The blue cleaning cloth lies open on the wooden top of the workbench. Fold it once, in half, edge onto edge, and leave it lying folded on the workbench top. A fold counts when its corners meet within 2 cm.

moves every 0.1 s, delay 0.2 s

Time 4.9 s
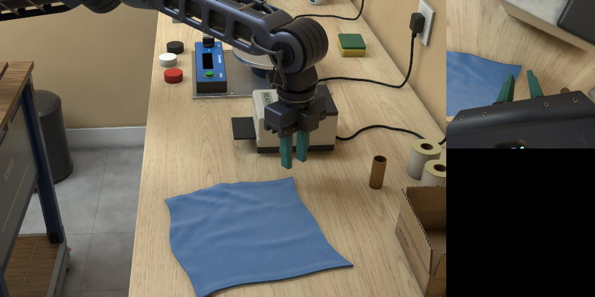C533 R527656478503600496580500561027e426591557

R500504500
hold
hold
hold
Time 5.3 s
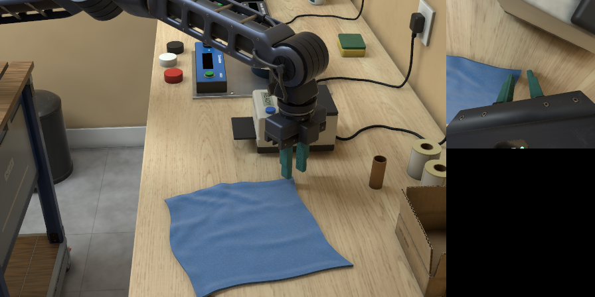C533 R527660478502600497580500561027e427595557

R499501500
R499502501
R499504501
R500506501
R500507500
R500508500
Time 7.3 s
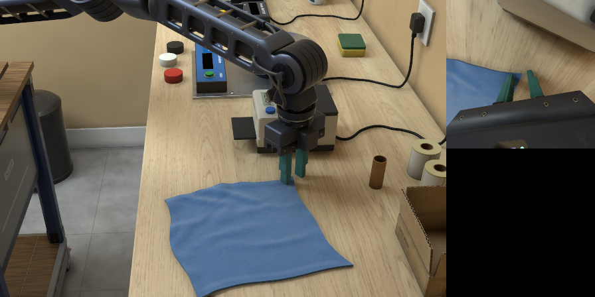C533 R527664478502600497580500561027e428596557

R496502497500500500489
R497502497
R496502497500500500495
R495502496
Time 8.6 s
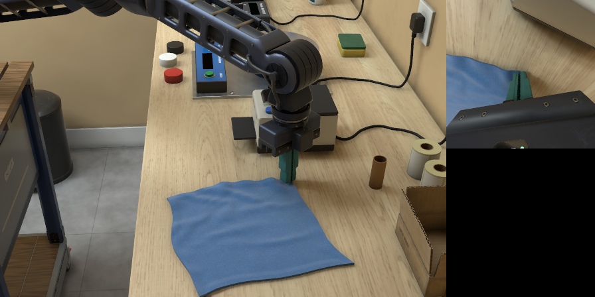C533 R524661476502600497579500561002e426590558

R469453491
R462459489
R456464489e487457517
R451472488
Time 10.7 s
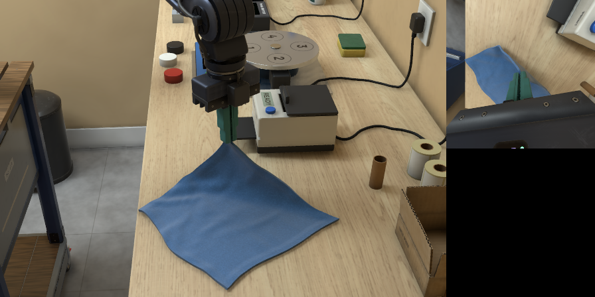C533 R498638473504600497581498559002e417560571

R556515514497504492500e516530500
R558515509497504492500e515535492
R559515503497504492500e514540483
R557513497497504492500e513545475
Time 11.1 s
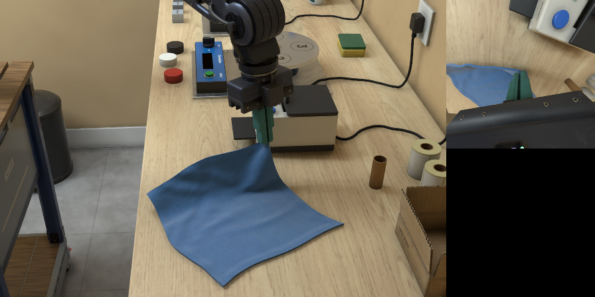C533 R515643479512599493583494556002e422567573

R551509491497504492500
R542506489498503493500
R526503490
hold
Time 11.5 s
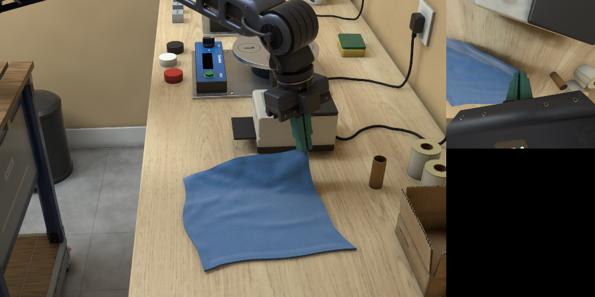C533 R535647477519597488585489552002e426585563

R505500498
hold
hold
hold
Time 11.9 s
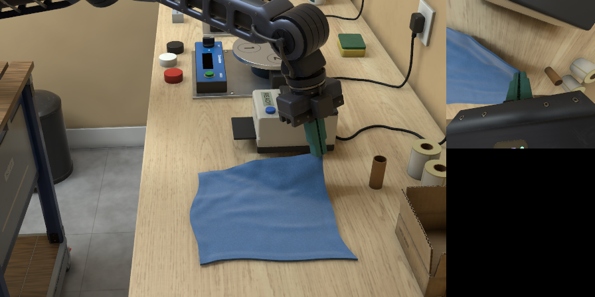C533 R538648476522597488585487551002e426589559

R495489503501500501500
R489477507502500503500
R481464511502500505500
R473459514503500506500
R464461515503500507500
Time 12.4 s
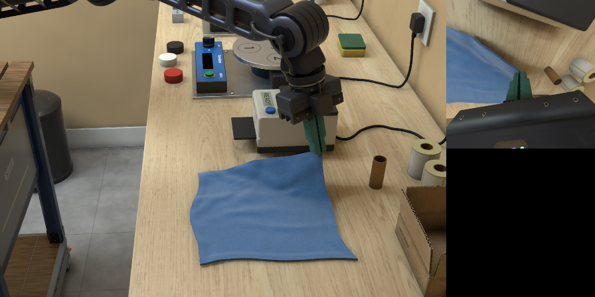C533 R537645476521597489585488551002e426587560

R457465515504500508500
R450475513504500508500e488458530
R446484512504500508500
R443494510504500508500
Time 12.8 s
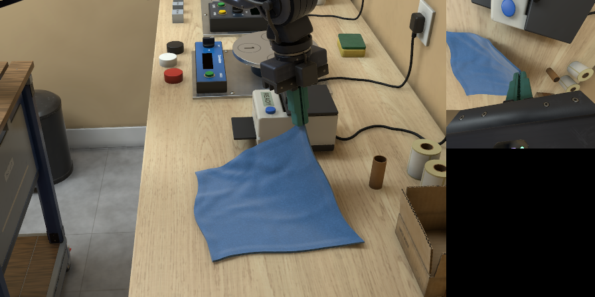C533 R527633481514599492586492551002e423574567

R443502508504500508500
R445508505504500508500
R451511504503500507500
R466509502502500505500
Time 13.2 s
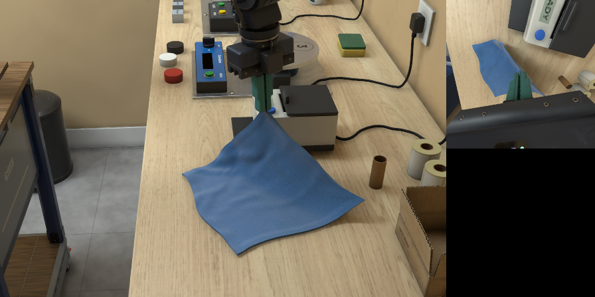C533 R510629485506600497586496551002e419561577

hold
hold
R498501500
hold
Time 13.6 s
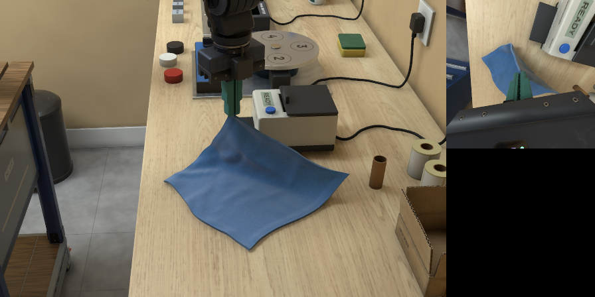C533 R497632486500600500586500551002e416555581

hold
R498501500
R489504498
R479509496e497493507
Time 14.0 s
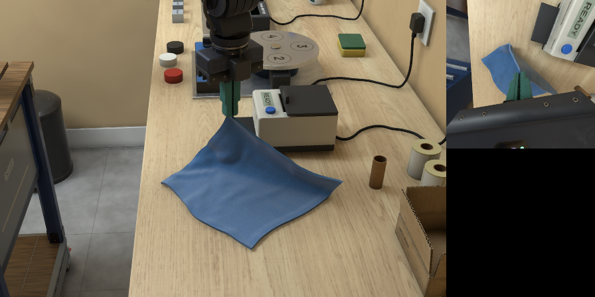C533 R497632486500600500586500551002e417555581

R471518494
R469525494
R473528495
R478527496
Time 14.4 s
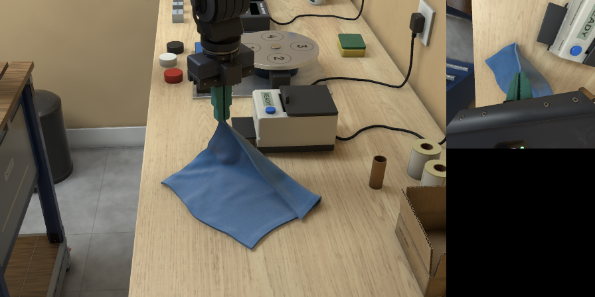C533 R490636485500600500586500551002e415553583

R486520497
hold
hold
hold
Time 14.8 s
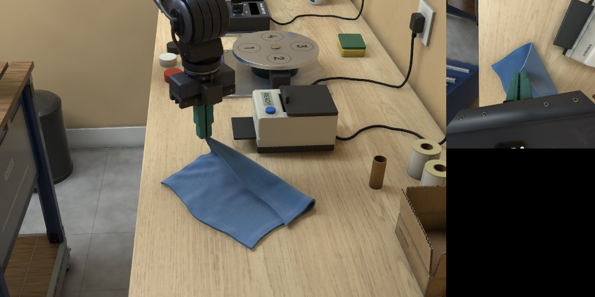C533 R483644484500600500586500551002e415552584

hold
R491505495
R483510490
R476516486
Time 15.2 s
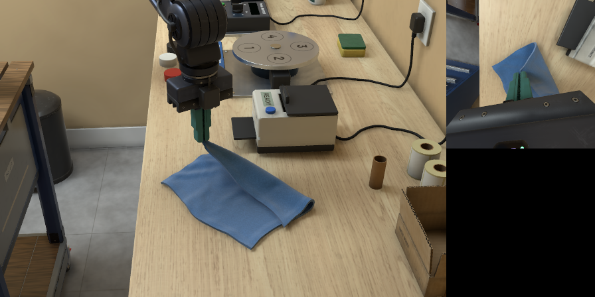C533 R483645484500600500586500551002e415552584

R474520485
R475524486
R477526486
R481525489e503506494
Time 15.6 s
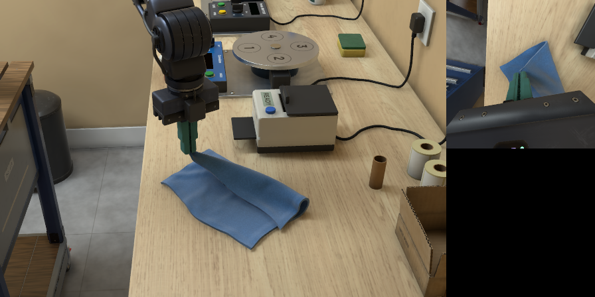C533 R475651480500600500586500551002e414551581

R486521492e504507496
R492513496
R496506498
hold
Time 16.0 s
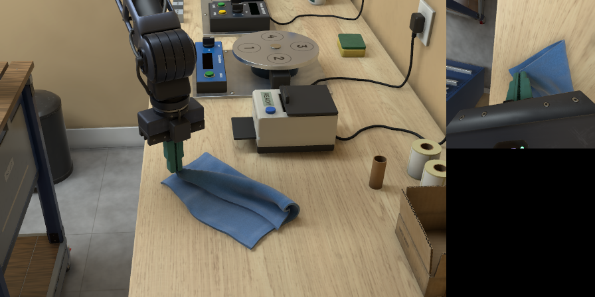C533 R470658477500600500586500551002e415553580

hold
hold
hold
R500500500500500500511
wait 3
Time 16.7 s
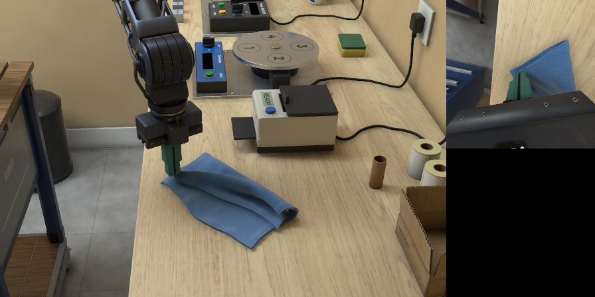C533 R469659477500600500586500551002e415553579

R499498499500500500515
R495496497
R495490495500499500500
R498481494500496499500
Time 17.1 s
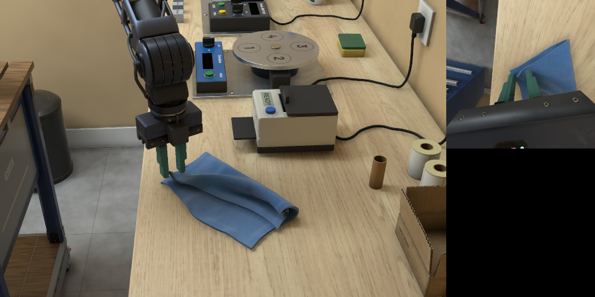C533 R469659476500600500586500551028e415553579

R506473492499491498500
R516467488499485497500
R525467482498480496500
R532472476498478496500
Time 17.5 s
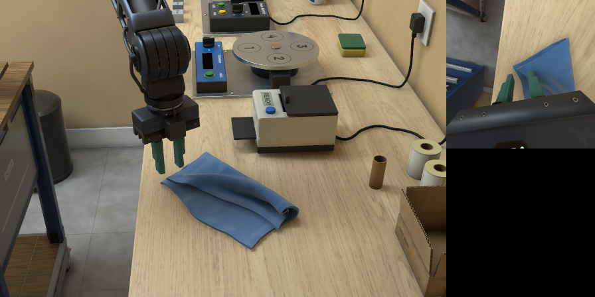C533 R469653474501600500583499556028e412550578

R537478473498476496500
R540485471498476495500
R541490470497476495500
R542495470497476495500
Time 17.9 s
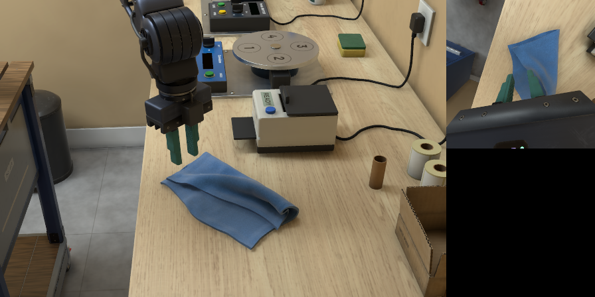C533 R478644468505600498570498572028e411551571

R542499470497476495500
R542502470498476495500
R542505470498476495500
R542508470498476494500
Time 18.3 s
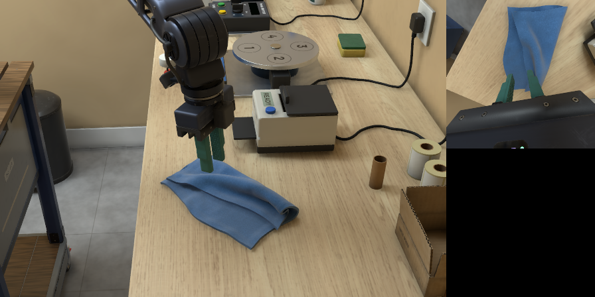C533 R491642458510599497547497588028e412559559

R541512471498475494500
R540517471498475494500
R536521474498477495500
R529523479498480496500
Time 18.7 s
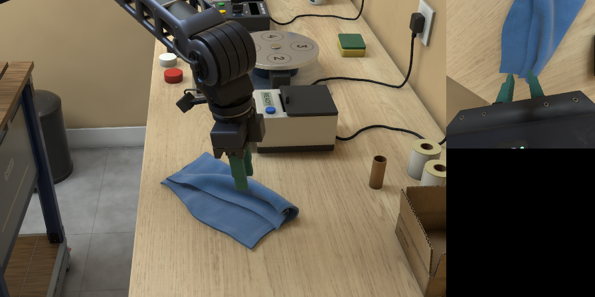C533 R506644447517599499518498598028e413579538

R520519486499485496500
R511513492499491497500
hold
hold
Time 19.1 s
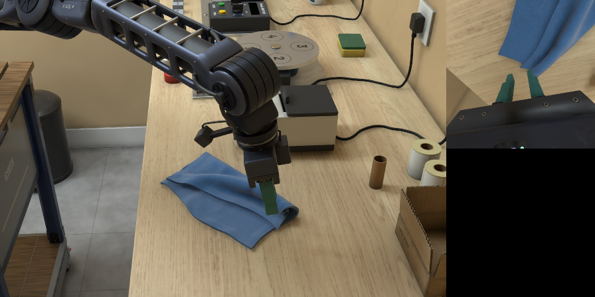C533 R514651440521598501497500600028e410599524

hold
hold
R501512500
R501523501
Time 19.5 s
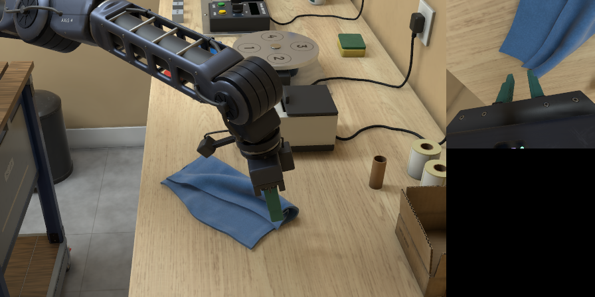C533 R515652439522598501495500600028e410600524

R504527503
R506520505
hold
hold
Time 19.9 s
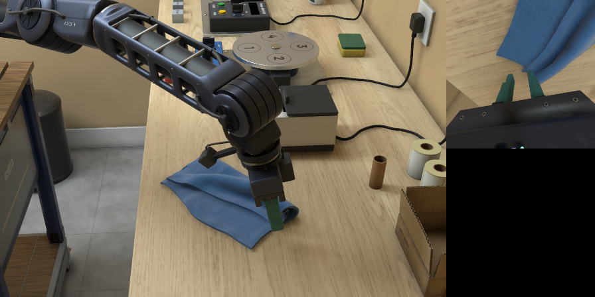C533 R516658440522598501495500600028e411601525

R501501501
hold
hold
hold
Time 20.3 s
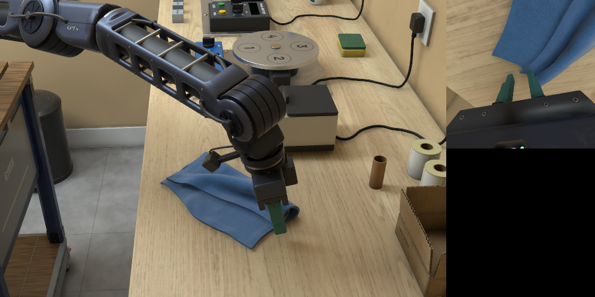C533 R517660441522598501495500600028e412603525

R501500501
R502502502
R502504502
R501506502
R501507501
R500507501
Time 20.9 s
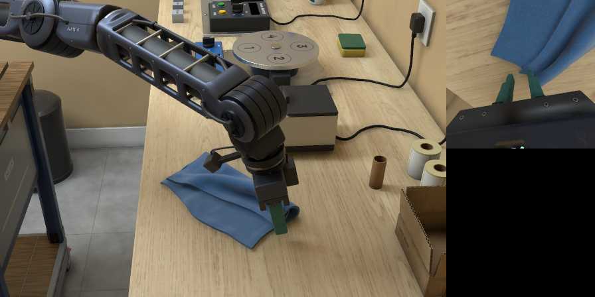C533 R518661441522598501495500600028e412603525

R500507500
R500507500
R500508500
R500499500
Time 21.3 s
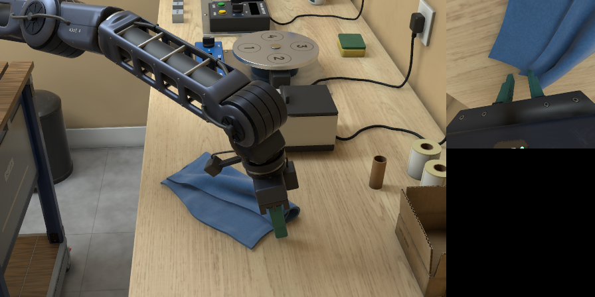C533 R518663441522598501495500600028e412603525

R500499500
hold
hold
hold
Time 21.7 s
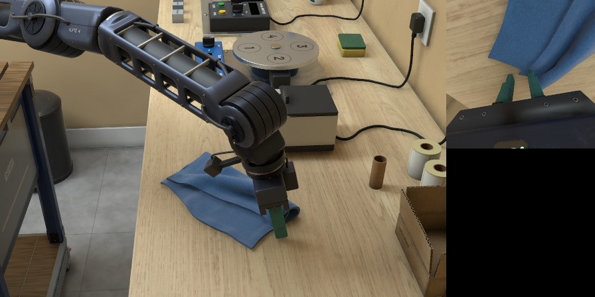C533 R518663441522598501495500600028e412603525

hold
R500501500
R500501500500500501493
R500501502
R500502503500500500486
R500501505
R500501505500500500480
